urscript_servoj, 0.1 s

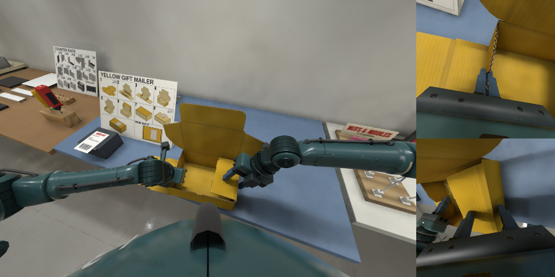R joints 76 52 -99 126 70 -51 91, 363 -86 84, 12 45 -88, -22 -86 -47, 54. L joints 53 45 -86 120 26 -70 69, 431 119 27, 52 -14 -84, -26 -97 0, 3. Torso joints 389. Base. Head 0 45. Camera 110 0 539, 71 0 -71, 0 -100 0
servoj([1.3185, 0.9073, -1.7193, 2.1905, 1.2295, -0.8962, 1.5810]) # right
rq_move(130) # right
servoj([0.9282, 0.7807, -1.5058, 2.1010, 0.4540, -1.2229, 1.2004]) # left
rq_move(249) # left
set_torso([0.389])
set_base([0.000, 0.000, 0.0000])
set_head([-0.0010, 0.7837])

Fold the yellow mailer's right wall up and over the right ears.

servoj([1.3522, 0.7576, -1.7600, 2.1544, 1.1335, -1.1144, 1.7317]) # right
rq_move(146) # right
servoj([0.9168, 0.7767, -1.5115, 2.0946, 0.4295, -1.2136, 1.2113]) # left
rq_move(255) # left
set_base([0.000, 0.000, -0.0001])
set_head([-0.0031, 0.7842])
